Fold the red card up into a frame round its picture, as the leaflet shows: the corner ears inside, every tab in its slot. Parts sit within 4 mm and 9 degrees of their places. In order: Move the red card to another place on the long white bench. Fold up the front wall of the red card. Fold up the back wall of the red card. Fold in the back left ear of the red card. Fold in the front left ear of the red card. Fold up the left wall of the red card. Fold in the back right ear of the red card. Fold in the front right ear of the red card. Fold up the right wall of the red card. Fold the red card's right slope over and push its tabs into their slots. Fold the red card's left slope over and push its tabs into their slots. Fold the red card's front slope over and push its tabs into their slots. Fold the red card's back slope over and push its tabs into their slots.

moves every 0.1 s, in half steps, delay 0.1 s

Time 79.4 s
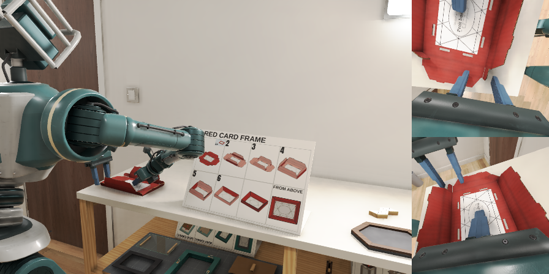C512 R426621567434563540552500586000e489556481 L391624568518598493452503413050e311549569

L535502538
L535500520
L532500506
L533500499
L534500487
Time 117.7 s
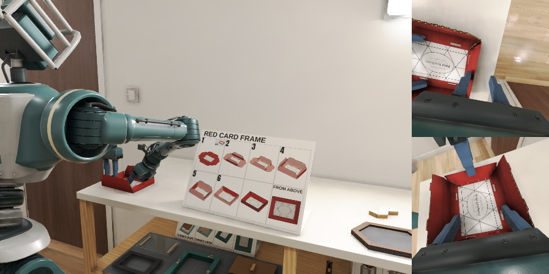C512 R424621569443576531549501587093e485550488 L398621583503600498413503549041e324544572

L490506507
hold
hold
hold
hold
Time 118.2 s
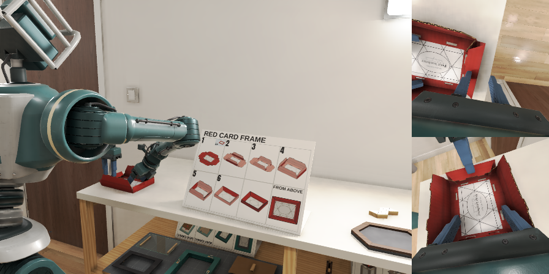C512 R424621569443576531549501587093e485550488 L396621584502600498412503548040e323544572

L506498499491500487486
L509490495485500474500
L505486497481500467500
L503486501481500467500
L500490504484500468500
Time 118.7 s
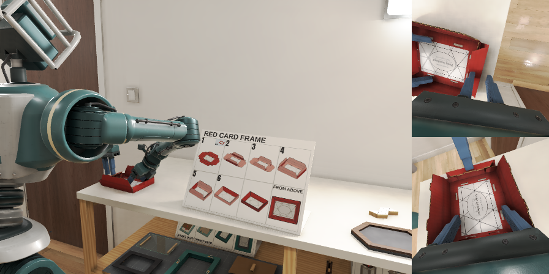C512 R424621569443576531549501587093e485550488 L397619583517598489414520547026e316545571

L500496504486500473500
L499500503492500484500
L502502504
hold
hold
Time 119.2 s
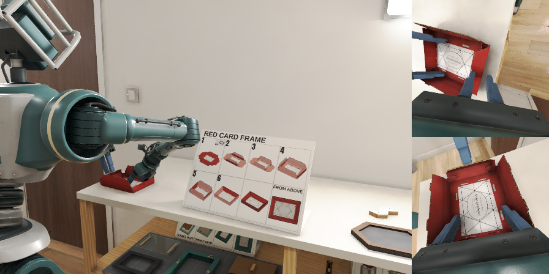C512 R424621569443576531549501587093e485550488 L397616583535592480420540545026e308548568

L501504502497500499497
L504514500493500490500
L508522498489500483500
L512522496493500486500
L515512494497500495500
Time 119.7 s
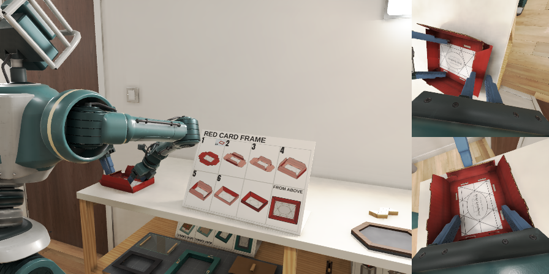C512 R424621569443576531549501587093e485550488 L399618582540589476423547543023e307550568

L519506493501500506500
L520504494506500515500
L516504496512500523500
L511504499516500528496
L504506500516500532500
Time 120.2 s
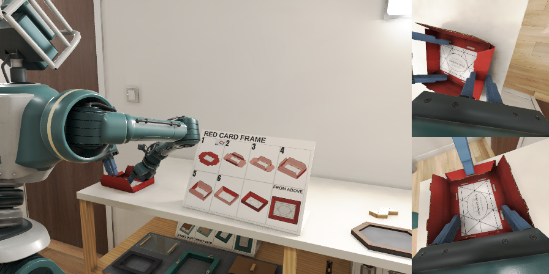C512 R424621569443576531549501587093e485550488 L402619581534592480420540544023e312550569

L501508502516500532500e556474512
L500510504516500532506
L500512504515500528490
L497512504511500521495
L497510504506500512500
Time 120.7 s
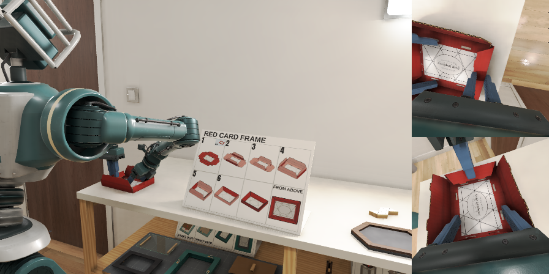C512 R424621569443576531549501587093e485550488 L402621581508600495413509548015e325544572

L497508504503500505500
hold
hold
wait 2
L499510503498500501497
L499512503498500501504
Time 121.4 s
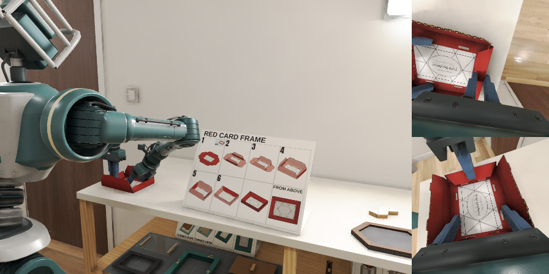C512 R424621569443576531549501587093e485550488 L402622581502600498412503548015e328544572

L497514504498500501504
L497514504500500500507
L498516505
hold
hold
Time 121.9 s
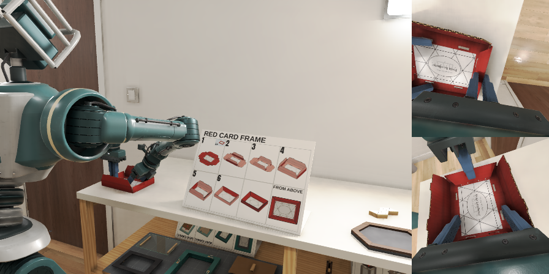C512 R424621569443576531549501587093e485550489 L402622581502600498413503548011e328544572

R503510496 L498510505499500503515
R506490495 L500504504498500501519
R507480492 L502484499500500500500
R506476495502500499460 L502464495
R504490495500498500460 L501456497
